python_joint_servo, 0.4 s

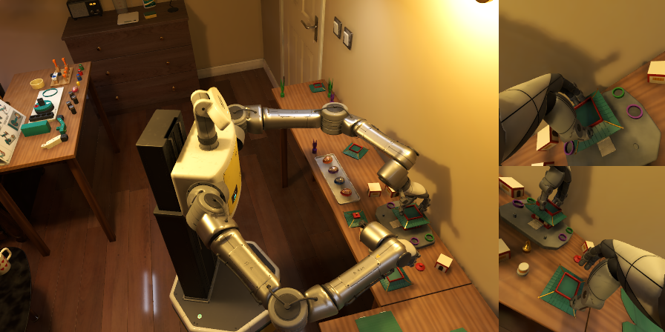R joints 61 58 -48 89 -110 64 -163, 699 -204 860, 0 0 -100, 92 40 0, 68, tips 12 9 134, 26 93 135, 7 93 136, -11 43 71. L joints 86 28 -68 63 -128 82 -105, 778 31 862, 1 -1 -100, -92 -39 0, 54, tips 13 -15 134, 25 -85 136, 7 -86 135, -11 -47 60. Torso joints 584. Base. Camera 424 -972 1995, -17 71 -68, 98 16 -8
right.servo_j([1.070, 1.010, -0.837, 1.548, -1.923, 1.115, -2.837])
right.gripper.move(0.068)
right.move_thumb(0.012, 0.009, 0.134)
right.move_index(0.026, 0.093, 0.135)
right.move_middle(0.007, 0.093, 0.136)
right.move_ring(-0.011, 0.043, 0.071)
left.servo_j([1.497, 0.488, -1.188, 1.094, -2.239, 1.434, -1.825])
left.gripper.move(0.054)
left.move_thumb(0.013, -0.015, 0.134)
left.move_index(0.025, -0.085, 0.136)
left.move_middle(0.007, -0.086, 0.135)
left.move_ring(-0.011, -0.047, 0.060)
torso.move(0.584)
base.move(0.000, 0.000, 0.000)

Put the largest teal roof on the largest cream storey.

right.servo_j([1.070, 1.009, -0.837, 1.547, -1.923, 1.115, -2.838])
right.move_thumb(0.011, 0.008, 0.134)
right.move_index(0.026, 0.092, 0.135)
right.move_middle(0.007, 0.092, 0.136)
left.servo_j([1.493, 0.487, -1.191, 1.094, -2.242, 1.430, -1.822])
left.gripper.move(0.056)
left.move_thumb(0.013, -0.014, 0.134)
left.move_index(0.026, -0.086, 0.136)
left.move_middle(0.007, -0.087, 0.135)
left.move_ring(-0.011, -0.046, 0.060)
